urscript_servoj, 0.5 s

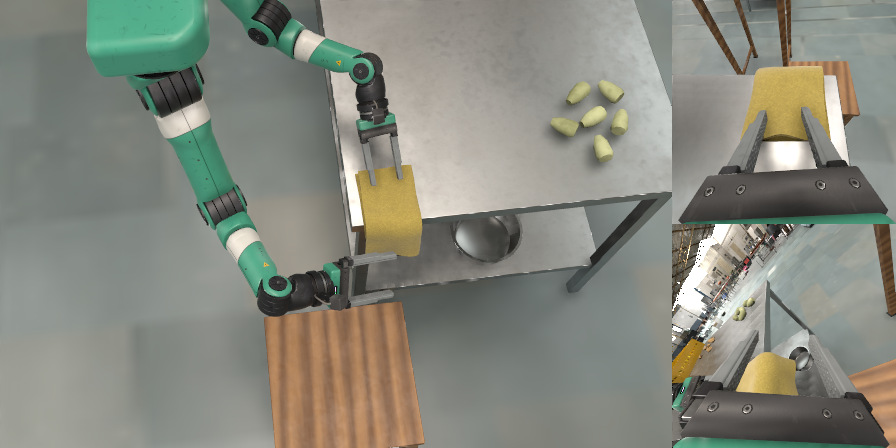R joints 67 17 90 -112 84 -21, 366 -486 915, 93 17 -33, -12 -69 -71, 74. L joints -33 38 54 -138 61 -59, 405 -231 842, 11 -76 -64, -99 -14 0, 50. Torso joints 243. Base. Camera 196 -959 2316, 5 39 -92, 99 -12 1
servoj([1.1673, 0.3021, 1.5631, -1.9593, 1.4697, -0.3695]) # right
rq_move(19) # right
servoj([-0.5745, 0.6650, 0.9466, -2.4172, 1.0681, -1.0359]) # left
rq_move(96) # left
set_torso([0.243])
set_base([0.000, 0.000, 0.0000])

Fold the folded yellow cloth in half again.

servoj([1.1674, 0.3002, 1.5657, -1.9596, 1.4694, -0.3688]) # right
servoj([-0.4495, 0.5278, 1.1953, -2.4004, 1.2415, -1.0514]) # left
set_base([0.000, 0.000, 0.0001])
